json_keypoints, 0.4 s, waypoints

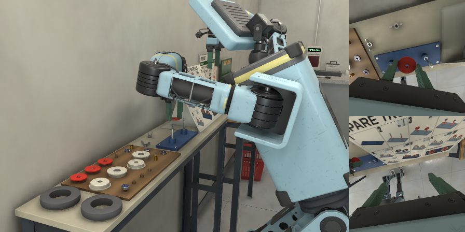R 366 -300 285, 0 0 -100, 0 -100 0, 110. L 445 -31 91, -1 0 -100, -43 -90 0, 47. Base. Camera -41 1190 421, 36 -90 -24, -93 -38 2
{"right": {"points": [365.6, -300.2, 404.9, 365.6, -235.3, 284.8, 365.5, -365.3, 284.9]}, "left": {"points": [445.5, -31.4, 211.5, 430.2, -61.1, 91.5, 459.1, -0.9, 91.5]}, "base": [0.0, 0.0, 0.000]}

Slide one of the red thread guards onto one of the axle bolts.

{"right": {"points": [365.4, -300.4, 404.9, 365.4, -235.4, 284.9, 365.4, -365.4, 284.9]}, "left": {"points": [424.5, -94.1, 217.2, 409.7, -118.6, 97.2, 438.3, -69.6, 97.1]}, "base": [-0.2, 0.2, 0.000]}
